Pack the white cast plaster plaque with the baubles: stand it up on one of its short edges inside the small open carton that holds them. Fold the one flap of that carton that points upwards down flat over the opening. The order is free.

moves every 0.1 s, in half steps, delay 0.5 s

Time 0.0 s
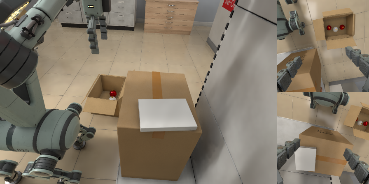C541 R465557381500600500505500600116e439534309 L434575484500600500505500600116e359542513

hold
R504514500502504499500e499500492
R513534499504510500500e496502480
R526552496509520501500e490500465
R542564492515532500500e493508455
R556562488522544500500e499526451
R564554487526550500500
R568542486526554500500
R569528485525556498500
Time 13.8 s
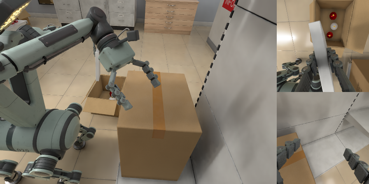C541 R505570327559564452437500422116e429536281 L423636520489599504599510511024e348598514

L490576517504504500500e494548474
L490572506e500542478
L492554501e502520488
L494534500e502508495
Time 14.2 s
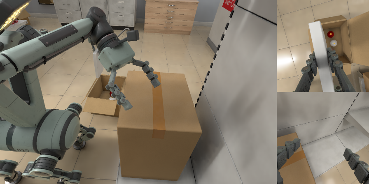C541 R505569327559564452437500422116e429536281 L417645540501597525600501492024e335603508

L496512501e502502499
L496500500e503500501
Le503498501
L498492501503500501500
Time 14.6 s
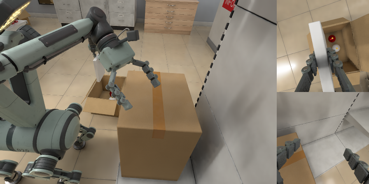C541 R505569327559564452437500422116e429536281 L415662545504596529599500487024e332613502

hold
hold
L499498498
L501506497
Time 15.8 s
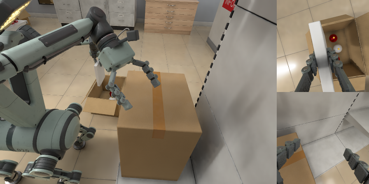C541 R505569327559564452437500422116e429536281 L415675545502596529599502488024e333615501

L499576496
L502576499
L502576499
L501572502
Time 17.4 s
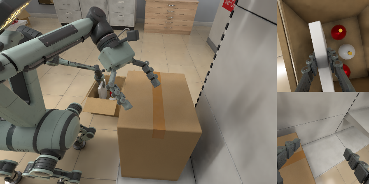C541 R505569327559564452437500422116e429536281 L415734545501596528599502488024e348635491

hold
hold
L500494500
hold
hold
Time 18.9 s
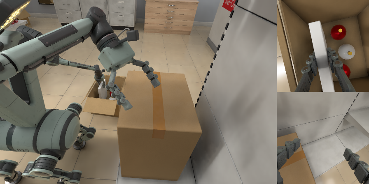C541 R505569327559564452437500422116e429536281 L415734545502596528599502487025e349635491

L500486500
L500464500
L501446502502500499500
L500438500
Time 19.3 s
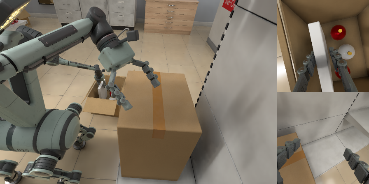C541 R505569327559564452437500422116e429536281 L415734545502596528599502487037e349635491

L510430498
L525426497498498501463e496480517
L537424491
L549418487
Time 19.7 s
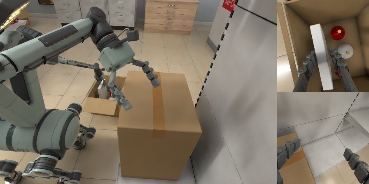C541 R505569327559564452437500422116e429536281 L415728545502596528599502487037e347633492

L556416484
L562418482
L567428479497502499500
L572442475
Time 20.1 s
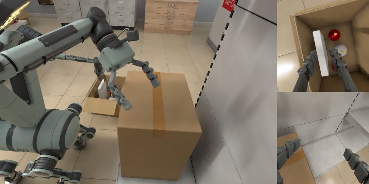C541 R505570327559564452437500422116e429536281 L419713544502596528599502488037e342628496

L581464472e568504509
L591484468
L594498466
L596500466499500498500
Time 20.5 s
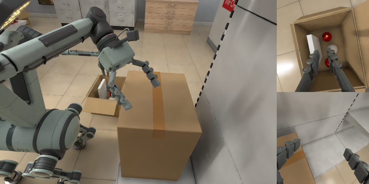C541 R505569327559564452437500422116e429536281 L431695540502596528599502488015e348624501

L599500467
L599502467e592522467
L599502467497502499500e594520460
L600502464
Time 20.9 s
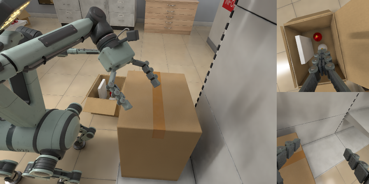C541 R505569327559564452437500422116e429536281 L450688534502596528599502487000e362624503

L598502465
L594502466500500496500
L574502475
L551504482
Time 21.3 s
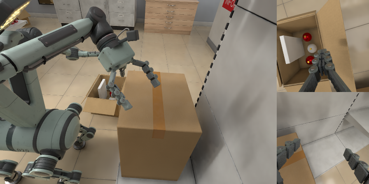C541 R505569327559564452437500422116e429536281 L471688527502596527599502488000e383627499

L526504490499502498500
hold
L502502499
L500502500
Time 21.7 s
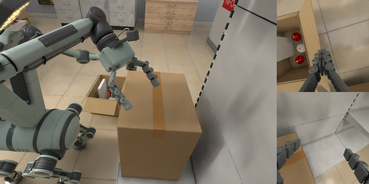C541 R505569327559564452437500422116e429536281 L492688520502597526599501488000e405627490

hold
hold
L498512501
L496526500
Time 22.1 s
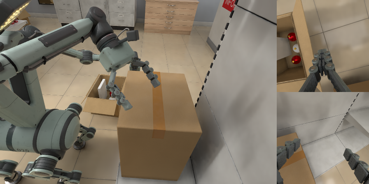C541 R505569327559564452437500422116e429536281 L497689518503597526599500487000e412626486

L491546499
L487556501
L471546503
L457524505
L441498509
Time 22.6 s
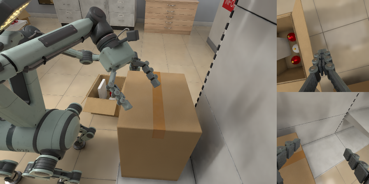C541 R505569327559564452437500422116e429536281 L497690518503597526599500487000e411627486

L422486510
L418478511
L418478511e415496536
L415492513e417494529
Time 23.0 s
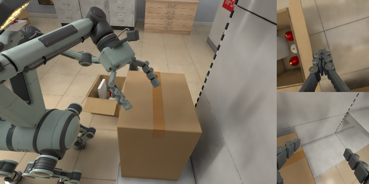C541 R505570327559564452437500422116e429536281 L493700518503597526599501487000e409630485

L413504514e418490527
L417520514e424492520
L425534511
L433550510
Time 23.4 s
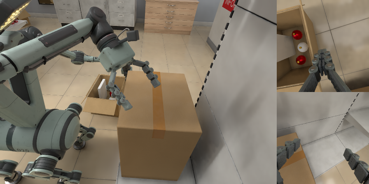C541 R505569327559564452437500422116e429536281 L478697520504596526599499487000e392631493

L445562507
L459568506
L471564503
L483552500
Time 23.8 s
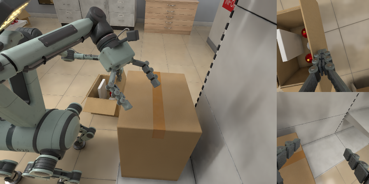C541 R505569327559564452437500422116e429536281 L460698523504597526599499487000e373629499

L491538499
L497526499
L500518500
L502510499
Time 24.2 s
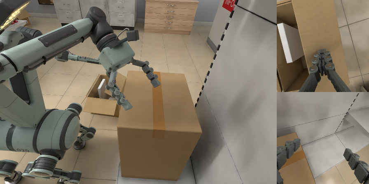C541 R505569327559564452437500422116e429536281 L448710525503597526599500487000e364631498

L500502500
L500496500
L499484498500500500540
L497460497500500500540e485488510
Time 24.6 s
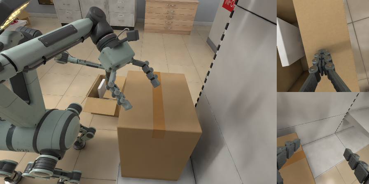C541 R505569327559564452437500422116e429536281 L445720525503597526599500487000e364633496

L493440494500500500540e478482515
L487428488500500500540
L483420479500500500540
L478414472500500500540
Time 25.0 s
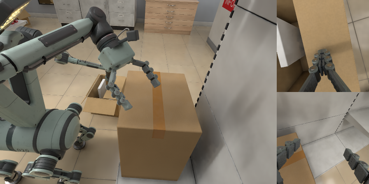C541 R505569327559564452437500422116e429536281 L445720525503597526599500487000e364633495

L476414473499500503540e470472516
L476418473499500503540
L477426475499500503540
L481444480501500502540
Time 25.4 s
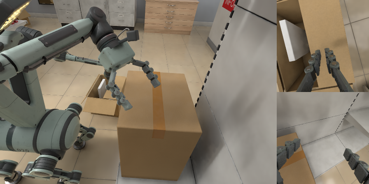C541 R505569327559564452437500422116e429536281 L444708523504597526599500487020e359629499

L490462485500498500540
L494482491498498501540
L499496498499500503536
L500502500
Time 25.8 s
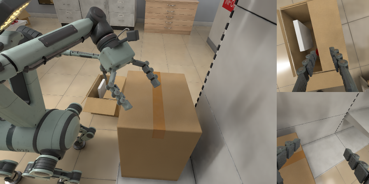C541 R505569327559564452437500422116e429536282 L439690517504597526599499487044e352623502

L500500500
hold
hold
hold
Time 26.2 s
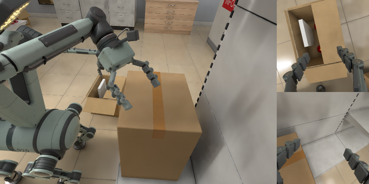C541 R505569327559564452437500422116e429536282 L436681514504597526599499487080e349620503

hold
hold
hold
hold
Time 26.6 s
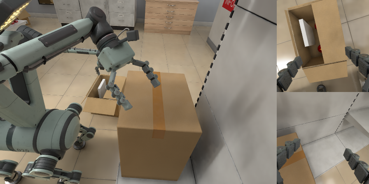C541 R505569327559564452437500422116e429536281 L436681514503597526599500487116e349620504

hold
hold
hold
hold
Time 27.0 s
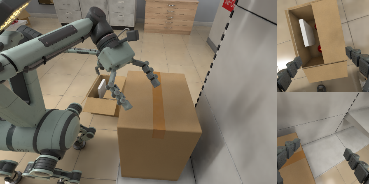C541 R505569327559564452437500422116e429536281 L436681514503597526599500487116e349620504

hold
hold
hold
hold
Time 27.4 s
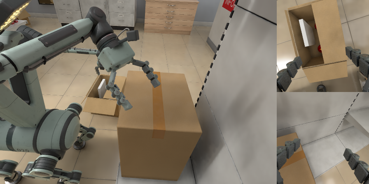C541 R505569327559564452437500422116e429536281 L436681514503597526599500487116e349620504

done
